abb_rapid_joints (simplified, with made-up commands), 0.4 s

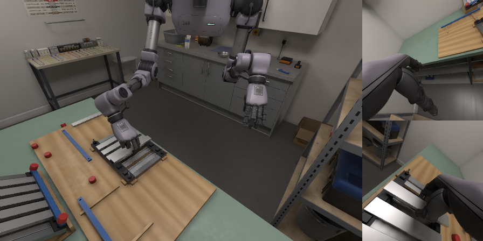R joints 22 4 75 36 -79 -61, 551 -209 73, 0 0 -100, 51 86 0, 26, tips 14 25 124, 22 66 126, 5 67 126, -12 42 57, -28 40 52. L joints -5 -4 131 -3 -89 -2, 410 260 214, 0 0 -100, -100 0 0, 96, tips 15 12 123, 26 -105 124, 5 -106 125, -16 -106 122, -40 -102 103. Torso joints 655. Base. Camera 1054 103 634, -79 -15 -60, -20 98 2
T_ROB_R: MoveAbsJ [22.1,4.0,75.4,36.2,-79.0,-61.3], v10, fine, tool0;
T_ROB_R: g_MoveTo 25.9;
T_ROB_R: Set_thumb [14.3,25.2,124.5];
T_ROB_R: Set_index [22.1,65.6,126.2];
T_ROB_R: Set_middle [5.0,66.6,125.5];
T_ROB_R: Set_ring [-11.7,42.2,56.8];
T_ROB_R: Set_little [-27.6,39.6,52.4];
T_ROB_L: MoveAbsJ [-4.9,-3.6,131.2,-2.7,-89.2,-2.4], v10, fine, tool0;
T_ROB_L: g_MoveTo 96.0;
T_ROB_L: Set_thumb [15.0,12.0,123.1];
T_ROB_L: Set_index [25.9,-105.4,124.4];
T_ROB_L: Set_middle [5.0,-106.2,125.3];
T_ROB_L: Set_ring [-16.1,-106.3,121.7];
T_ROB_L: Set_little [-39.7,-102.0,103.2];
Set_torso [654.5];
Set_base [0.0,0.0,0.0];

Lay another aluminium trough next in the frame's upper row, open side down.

T_ROB_R: MoveAbsJ [22.0,4.3,71.7,37.8,-75.4,-62.4], v50, fine, tool0;
T_ROB_R: g_MoveTo 11.3;
T_ROB_R: Set_thumb [15.9,34.7,123.0];
T_ROB_R: Set_index [22.1,59.4,124.8];
T_ROB_R: Set_middle [5.0,63.6,123.6];
T_ROB_R: Set_ring [-11.6,42.3,56.8];
T_ROB_R: Set_little [-27.4,39.7,52.5];
T_ROB_L: Set_thumb [15.0,11.9,123.1];
Set_base [-0.1,0.0,0.0];
